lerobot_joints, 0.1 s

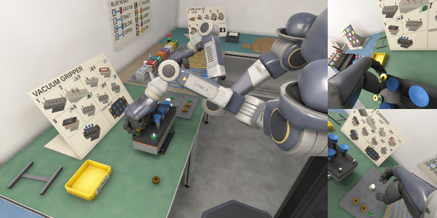R joints -21 50 45 111 -14 -115 -43, 490 -248 993, 0 0 -100, 98 21 0, 32, tips 15 23 124, 24 70 125, 7 70 126, -10 40 66, -21 39 60. L joints -69 61 65 90 -81 -82 36, 515 94 936, 0 0 -100, -67 -74 0, 18, tips 14 -30 124, 23 -62 125, 6 -64 125, -9 -41 57, -21 -40 52. Torso joints 556. Base. Camera 210 572 1411, 32 -75 -57, -92 -40 0
{"right_j1.pos": -21.2, "right_j2.pos": 49.8, "right_j3.pos": 44.6, "right_j4.pos": 110.7, "right_j5.pos": -14.4, "right_j6.pos": -115.1, "right_j7.pos": -43.5, "right_grip.pos": 34, "right_thumb_x.pos": 15.3, "right_thumb_y.pos": 22.9, "right_thumb_z.pos": 124.3, "right_index_x.pos": 23.7, "right_index_y.pos": 70.3, "right_index_z.pos": 125.0, "right_middle_x.pos": 6.8, "right_middle_y.pos": 70.4, "right_middle_z.pos": 125.6, "right_ring_x.pos": -10.0, "right_ring_y.pos": 40.1, "right_ring_z.pos": 65.8, "right_little_x.pos": -21.2, "right_little_y.pos": 38.8, "right_little_z.pos": 59.8, "left_j1.pos": -69.0, "left_j2.pos": 60.7, "left_j3.pos": 64.9, "left_j4.pos": 90.5, "left_j5.pos": -81.0, "left_j6.pos": -82.1, "left_j7.pos": 36.3, "left_grip.pos": 19, "left_thumb_x.pos": 14.4, "left_thumb_y.pos": -30.1, "left_thumb_z.pos": 123.7, "left_index_x.pos": 23.4, "left_index_y.pos": -62.3, "left_index_z.pos": 125.2, "left_middle_x.pos": 6.3, "left_middle_y.pos": -64.1, "left_middle_z.pos": 124.5, "left_ring_x.pos": -9.5, "left_ring_y.pos": -40.6, "left_ring_z.pos": 57.2, "left_little_x.pos": -21.2, "left_little_y.pos": -40.3, "left_little_z.pos": 51.6, "t1.pos": 555.5, "forward.pos": 0.0, "left.pos": 0.0, "turn_left.pos": 0.0}

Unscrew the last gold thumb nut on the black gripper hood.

{"right_j1.pos": -21.1, "right_j2.pos": 49.8, "right_j3.pos": 44.6, "right_j4.pos": 110.7, "right_j5.pos": -14.3, "right_j6.pos": -115.1, "right_j7.pos": -43.5, "right_grip.pos": 34, "right_thumb_x.pos": 14.6, "right_thumb_y.pos": 23.7, "right_thumb_z.pos": 124.3, "right_index_x.pos": 23.7, "right_index_y.pos": 70.3, "right_index_z.pos": 125.0, "right_middle_x.pos": 6.8, "right_middle_y.pos": 70.5, "right_middle_z.pos": 125.6, "right_ring_x.pos": -10.0, "right_ring_y.pos": 40.1, "right_ring_z.pos": 65.5, "right_little_x.pos": -21.1, "right_little_y.pos": 38.8, "right_little_z.pos": 59.9, "left_j1.pos": -68.8, "left_j2.pos": 60.9, "left_j3.pos": 64.6, "left_j4.pos": 89.8, "left_j5.pos": -82.0, "left_j6.pos": -82.8, "left_j7.pos": 38.6, "left_grip.pos": 3, "left_thumb_x.pos": 16.9, "left_thumb_y.pos": -46.9, "left_thumb_z.pos": 118.6, "left_index_x.pos": 21.8, "left_index_y.pos": -52.7, "left_index_z.pos": 122.2, "left_middle_x.pos": 5.9, "left_middle_y.pos": -56.1, "left_middle_z.pos": 121.6, "left_ring_x.pos": -10.5, "left_ring_y.pos": -41.5, "left_ring_z.pos": 56.3, "left_little_x.pos": -21.0, "left_little_y.pos": -40.8, "left_little_z.pos": 51.1, "t1.pos": 555.6, "forward.pos": -0.2, "left.pos": -0.1, "turn_left.pos": 0.0}
